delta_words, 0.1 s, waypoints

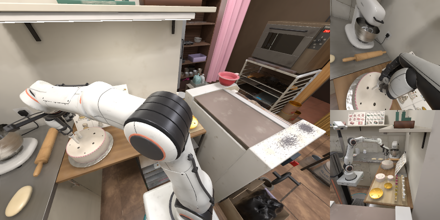R -503 463 353, 1 100 0, -82 1 57, 4, tips 21 51 176, 34 77 178, 9 74 178, -14 61 80, -31 59 72. Base. Camera 1599, 0 66 75, 100 0 0

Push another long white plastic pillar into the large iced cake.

R left 10 down 13 near 9 tipaway 0 close 4t501508498i498494498m499498499r500500499l501500501 B500499500
